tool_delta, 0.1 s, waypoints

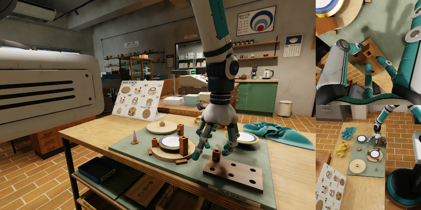R 185 248 437, -1 100 0, 84 0 -55, 45, tips 0 -30 146, 112 -36 129, 18 24 146, -18 25 146, -111 -36 131. Base. Camera 325, -1 22 98, 100 4 0

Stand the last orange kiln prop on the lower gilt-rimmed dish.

R500500514500501498501t500500500i500500501m500500500r500500500l499500499 B500500500
